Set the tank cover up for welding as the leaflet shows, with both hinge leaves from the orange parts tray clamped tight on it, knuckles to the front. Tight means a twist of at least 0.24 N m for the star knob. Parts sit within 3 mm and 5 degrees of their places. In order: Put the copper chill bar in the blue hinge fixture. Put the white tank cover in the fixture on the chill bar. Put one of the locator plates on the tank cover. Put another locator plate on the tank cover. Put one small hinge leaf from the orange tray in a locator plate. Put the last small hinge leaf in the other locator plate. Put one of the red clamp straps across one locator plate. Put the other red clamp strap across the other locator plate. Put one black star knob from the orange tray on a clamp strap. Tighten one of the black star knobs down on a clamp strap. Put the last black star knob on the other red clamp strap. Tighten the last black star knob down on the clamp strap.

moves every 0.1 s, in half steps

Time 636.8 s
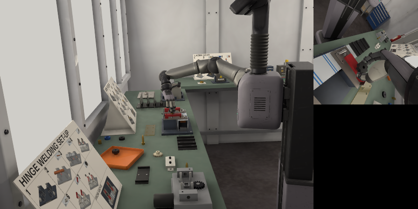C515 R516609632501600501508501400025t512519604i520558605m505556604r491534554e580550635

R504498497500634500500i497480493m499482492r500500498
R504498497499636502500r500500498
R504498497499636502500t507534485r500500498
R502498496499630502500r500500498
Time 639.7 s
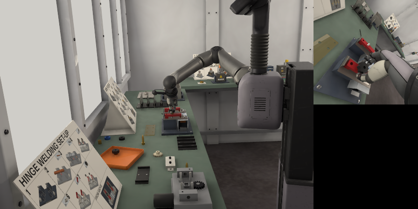C515 R516610632500600500514500599033t512516604i519562606m502560605r491536547e578536629

R501498498500378500500i501505500m502509500r500499504e600524547
R502498496500370500500t501498501i501502500m503507500r500499504
R500498496500368500500m503501500r500499504
R500498496500368500500t501501500r500499504
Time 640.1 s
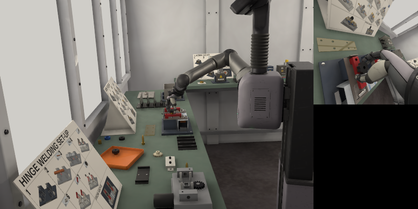C515 R516609632501600499440501580042t512512605i520566606m505567605r491534553e596541637

R500498496502370501500
R500498496501374503500m500499500
R499498497501380503500
R498498499501388503500
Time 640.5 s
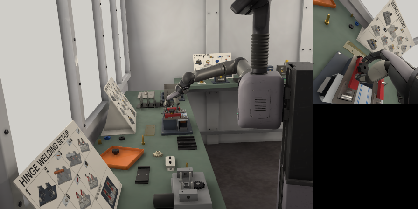C515 R516609632501600499401501517040t513513604i520566606m505566605r491534555e611553641

R500498500502390501500
R500500500500392500500
R500498500500390500500e459490501
R498498499499382502500
